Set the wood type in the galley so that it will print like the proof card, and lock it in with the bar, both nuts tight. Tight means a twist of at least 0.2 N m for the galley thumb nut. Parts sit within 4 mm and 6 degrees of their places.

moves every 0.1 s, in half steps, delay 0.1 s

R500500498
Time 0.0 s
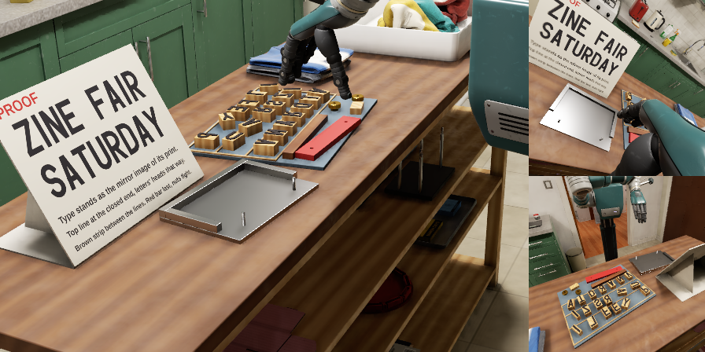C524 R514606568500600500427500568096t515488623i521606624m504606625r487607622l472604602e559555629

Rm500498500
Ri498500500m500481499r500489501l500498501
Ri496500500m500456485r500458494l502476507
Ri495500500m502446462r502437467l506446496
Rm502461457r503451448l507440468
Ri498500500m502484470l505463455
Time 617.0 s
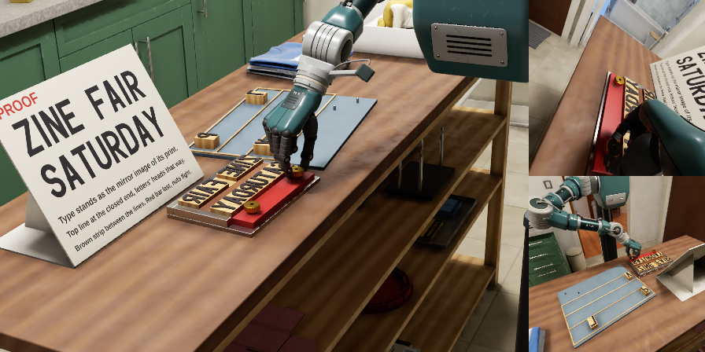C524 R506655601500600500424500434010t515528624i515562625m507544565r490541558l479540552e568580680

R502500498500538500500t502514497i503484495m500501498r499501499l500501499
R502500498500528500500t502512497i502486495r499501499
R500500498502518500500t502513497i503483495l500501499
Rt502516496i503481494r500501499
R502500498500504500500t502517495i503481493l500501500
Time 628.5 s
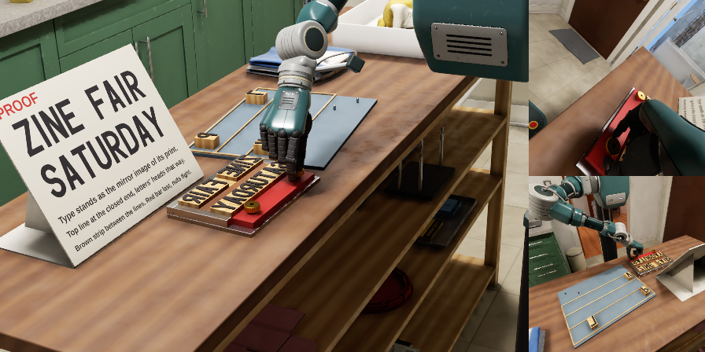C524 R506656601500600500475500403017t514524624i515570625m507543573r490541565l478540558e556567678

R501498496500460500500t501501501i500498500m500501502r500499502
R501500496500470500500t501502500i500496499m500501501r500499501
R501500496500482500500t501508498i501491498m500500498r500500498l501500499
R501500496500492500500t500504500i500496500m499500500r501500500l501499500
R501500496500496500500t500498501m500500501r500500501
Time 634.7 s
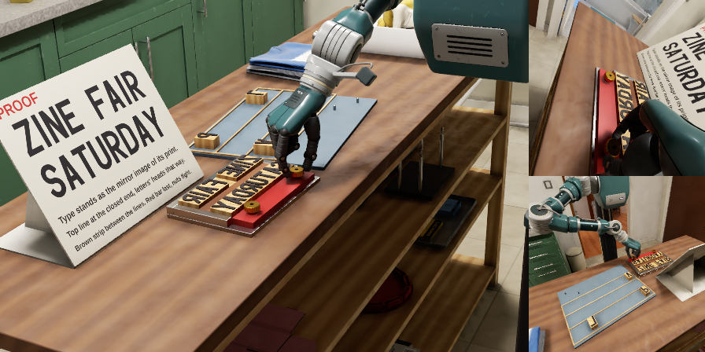C524 R506655601500600499422499437016t515525624i516567625m507545563r490543556l478542551e569580680

R500500498500458498500i500501500m500499505r500500503l500500503
R500498498500460500500i500502500m500500506r500498506l501498505
R500498498500460500500m500500506r500496505l501497504
R500500498500460500500m500500506r500498505l500498504e461450492
R499500496500458500500m500499504r500499504l500499504e471474492
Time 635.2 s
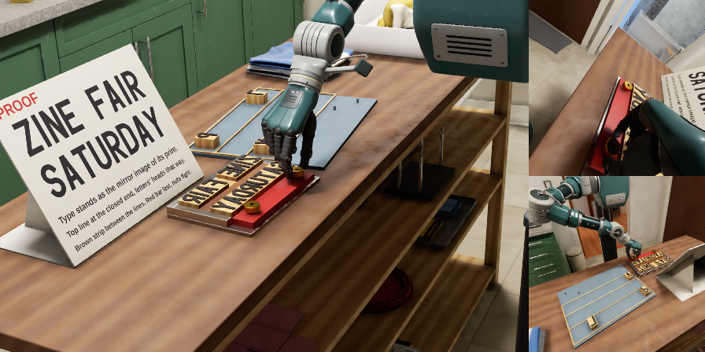C524 R506655601500600500449500414018t515524624i516569625m507544571r490540562l479539556e559567679

R501502496500458500500m500500503r500501503l500500503
R501500496500458500500r500500502
R503500495500458500500
R501500494500458500500
R503500495500460500500t500502500i499499500
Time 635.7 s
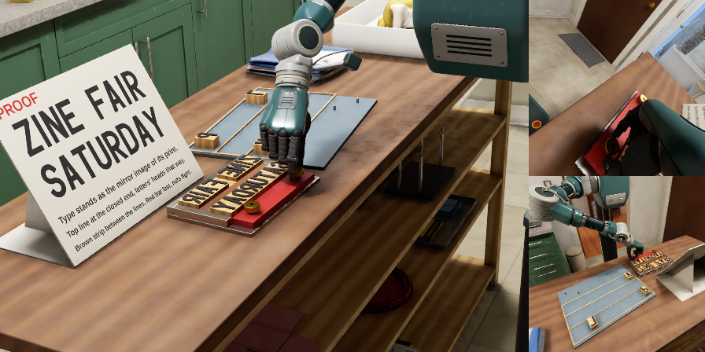C524 R506655601500600500482500402018t515524624i516570625m507544574r490540566l479539559e555569678

R501500496500470500500t500503500i500498500
R500500498500482500500t501508499i501492499m500500498r500500498l500500498
R500500498500492500500t500499500i500497500m500500501r500500501l500500501
R500500498500496500500i500497500r500500501l500500501
R501500496t500502500i500499500
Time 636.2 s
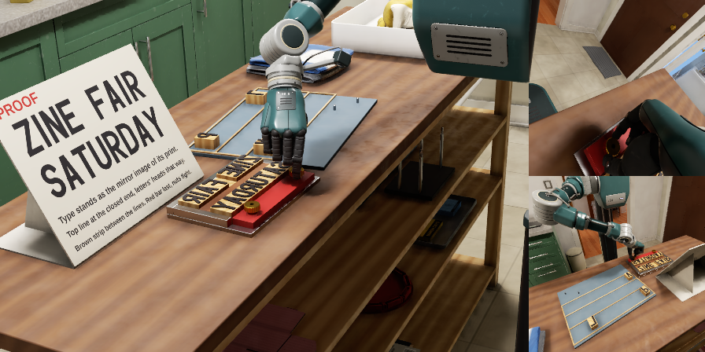C524 R506655601500600499498499400014t515525624i516565625m507544574r490540566l478539560e554571677

Rt500511498i501492498m500500498r500500498l501500498
R501500496t501519495i502485495m500500497r500500497
Rt501520494i502484494m500500497r500500497l501500497
Ri502483494m500500497r500500497l501500497
Rm500500497r500500497
R501500496t502519494i503484495m500500497r500500497l500500498
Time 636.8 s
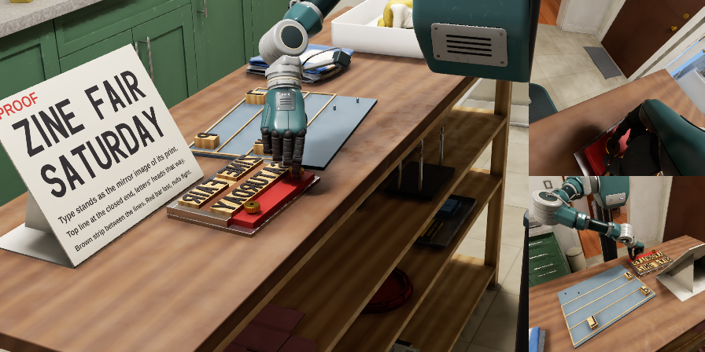C524 R506656601500600499498499400010t515528624i515562624m507544570r490540562l480539556e554571676

R501500496500508500500t502520494m500500497r500500497l500500498
R501498496500522500500e509486506
R501498496502532500500m500500497r500501497l500501498
R500500498502538500500
R503500497500538500500m500500497l500501498
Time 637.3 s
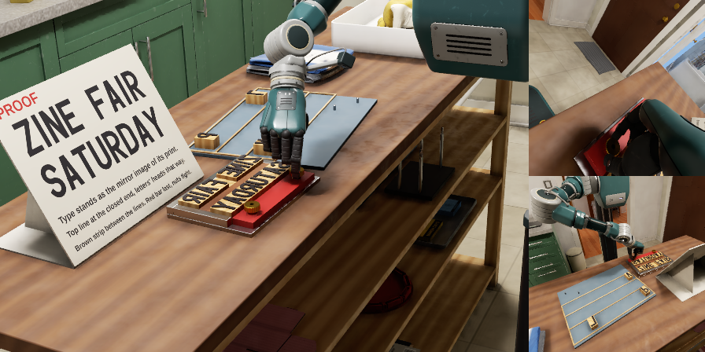C524 R506655601500600500483500401010t514528624i516562625m507544566r490540558l479540553e555568677

R503498497500538500500
R503498497500530500500t504520494m500501498r500501499l500501499
hold
R501498496
Rt506520494r499502499l500501500
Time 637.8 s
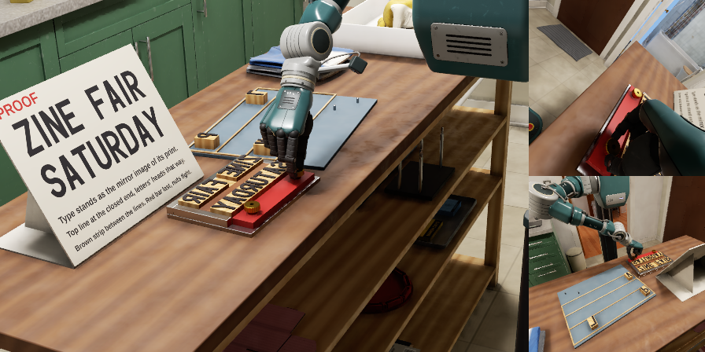C524 R506655601500600500460500408011t513528624i516562625m507545563r490541556l478541551e556565678

hold
Rt504515496i501488496r500501500
Rt500505499i500496499r500499500l500499500
R503498497t499500500i500501500
R503496497500498500500t499499500r500499500
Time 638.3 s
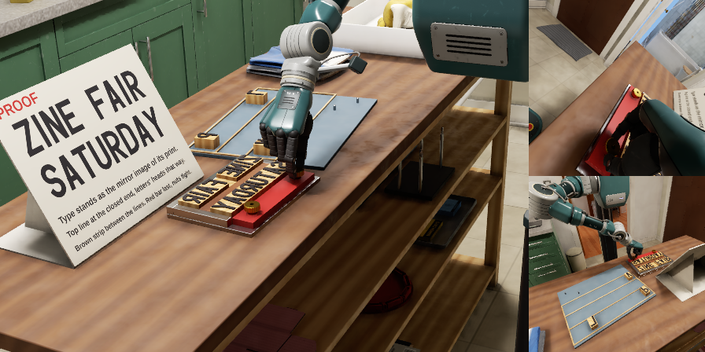C524 R506655601500600500461500408012t514527624i516563625m507545563r490542556l478542551e556565678

R502492498500494500500t500501500
R502486498500486500500t500500499
R500482498500480500500t500498500i500502500
R501484496502474500500t500492500i500509500m500499503r500500502l501500501
R501486496500472500500t501497500i500505500m500499506r500499506l501499503
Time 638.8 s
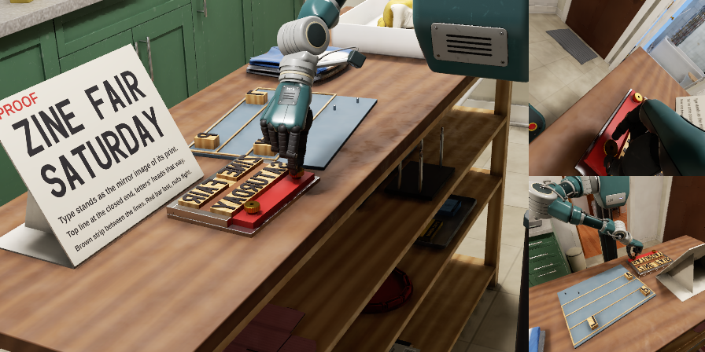C524 R506652601500600499470500404015t513525624i516565625m507545563r490541556l478541551e557565678

R501490496500472500500t501494500i499508500l501497504
R500492498500476500500t501491500i499511500m499500506l500499505
R503496497500484500500t501487500i499514500m499500506r500500502
Rr500500502l500500502
R501500496r500500502l500500502
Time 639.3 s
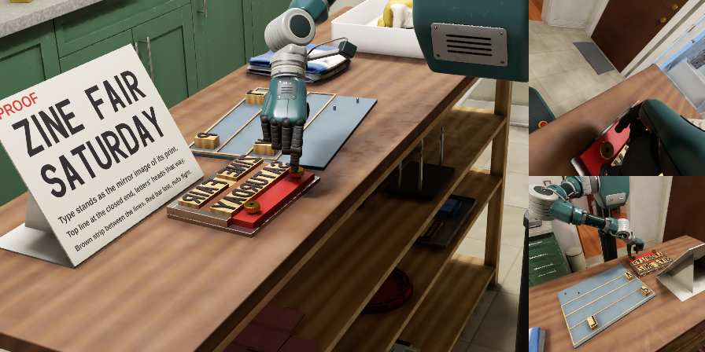C524 R506651601500600499490499401037t515511624i515583625m506544573r490540563l478540557e556567678

Rm500500501r500500502
Rr500500502l500500502
Rl501500501
Rr500500501
R500502498
hold
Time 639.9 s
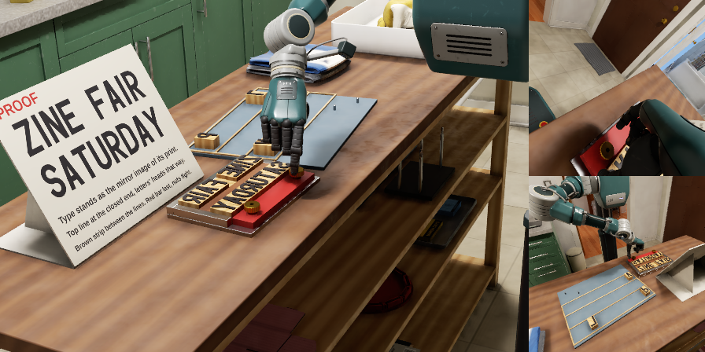C524 R506651601500600499489499401042t515508624i515585625m506544574r490540566l479539559e556567678

hold
R502500498
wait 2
Ri501501501m500500501
Rt500495501i502506501m500501512
Rt500488501i505512501m499514535
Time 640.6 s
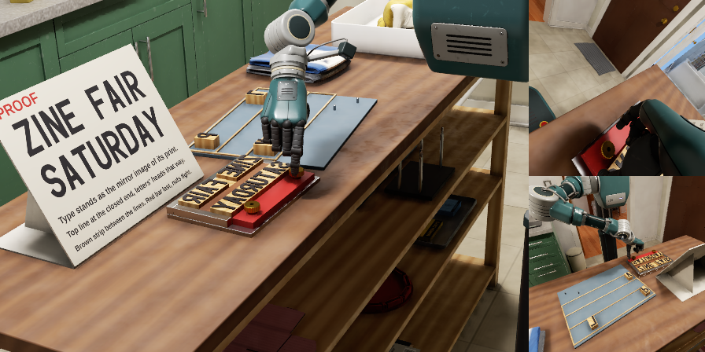C524 R506651601500600499489499401042t515508624i515586626m506544575r490540566l479539559e556567678

Rt500483499i506517499m499537546
Rt500486498i506511499m501557535
Ri504507498m502545515
Rm501527501
Rm500510499
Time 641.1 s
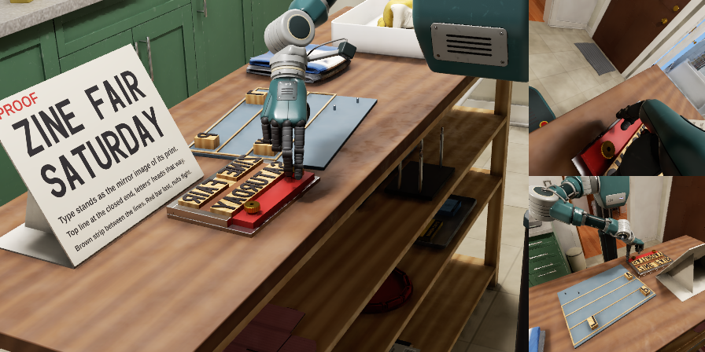C524 R506651601500600499489499401096t515489623i523604625m506600626r490540566l479539559e556567678

hold
hold
Rt500502501i500501500m500499500
R500500498t500509501i500495500m500494500
R500502500t500512501i500490500m500488500
Rt500513501i501489500m500488500
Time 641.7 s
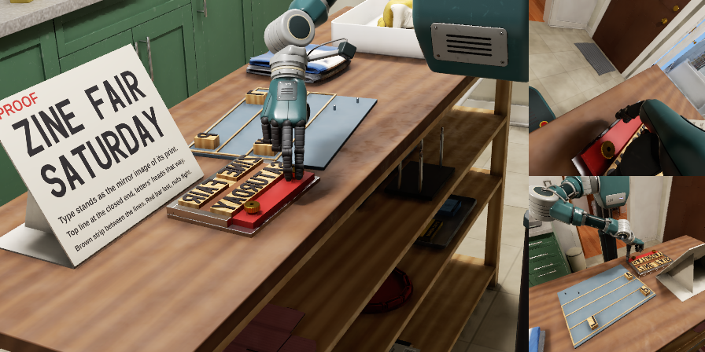C524 R506651601500600499489499401093t515492624i523599626m506602625r490540566l479539559e556567678

R502504498i501490500m500488500
Ri500489500m500488500
Rt500516499i500483500m500482500
Rt500516498
R498500498m500491500
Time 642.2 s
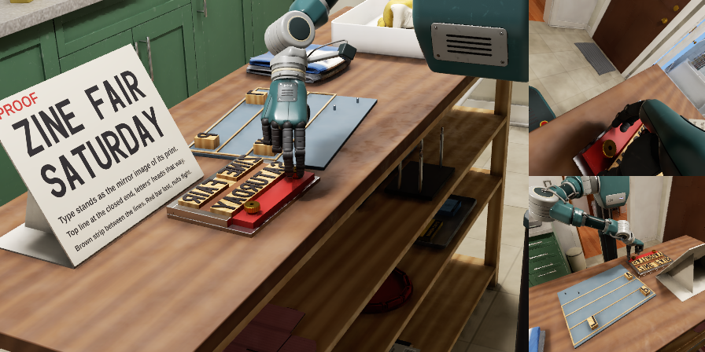C524 R506652601500600499489499401051t515512625i524577626m506579625r490540566l479539559e556568678

Rt500505499
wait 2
Rt500499500i500499500
R501500496t500504499i499496499m500497499
R501502496t500501500i500498500m500498500
R501504496t500504500i500497500m500498500
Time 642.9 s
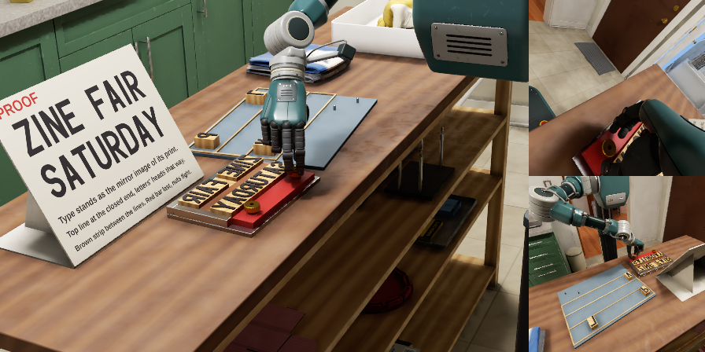C524 R506652601500600499489499401034t515522624i523571625m506572625r490540566l479539559e556568678

R502506498t501511498i500494499m500495499r500500498l500500498
R502508498t500501500i500501500m500499500r500500501l500499500
R502510498i500503500m500501500r500500501l500500501
R500510498t499494501
R500510498
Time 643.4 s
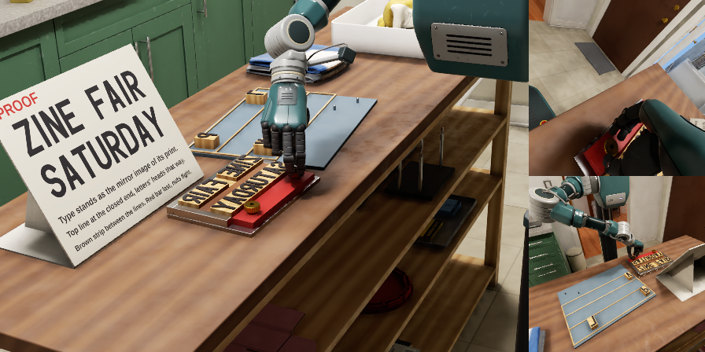C524 R506654601500600499489499401031t515525624i524570625m506570625r490540566l479539560e556569678

R500508498
R501506496
R501504496
hold
R500502498
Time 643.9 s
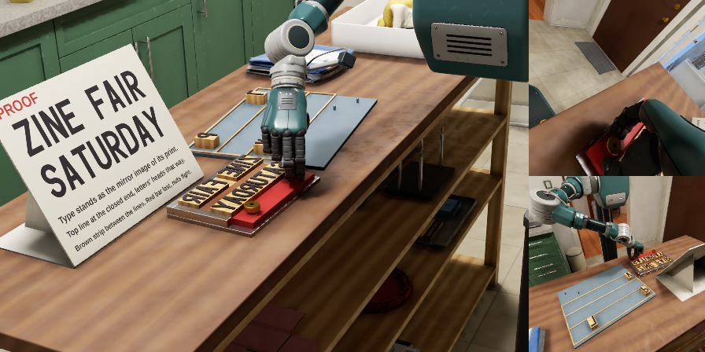C524 R506656601500600499489499401033t515523624i524571625m506571625r490540566l479539560e556570677

hold
hold
hold
Rt500505500i500495500m500495500
Rt500511500i500489500m500489500
Rt500512500i500489500m500489500
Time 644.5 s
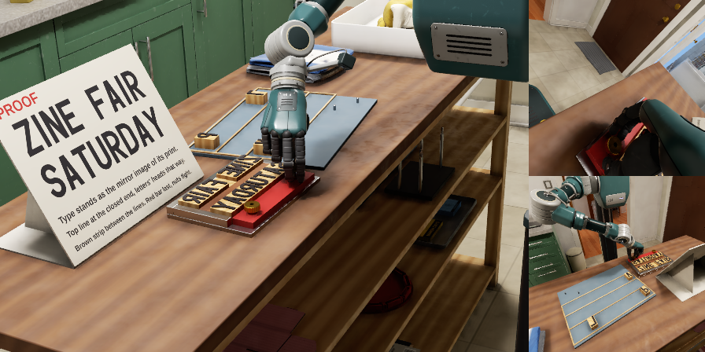C524 R506656602500600499489499401023t515527624i524566625m506566625r490540566l479539560e556570677

Rt501508498i499497499m500497499r500500499l500500499
Rt503521492i498492496m500492495r500500497l500500497
R500500498t505534484i497485494m499486492
Rt505535484i498483494m499484492r500500497l501500497
Rt504535484i498481493m499483492r500500497
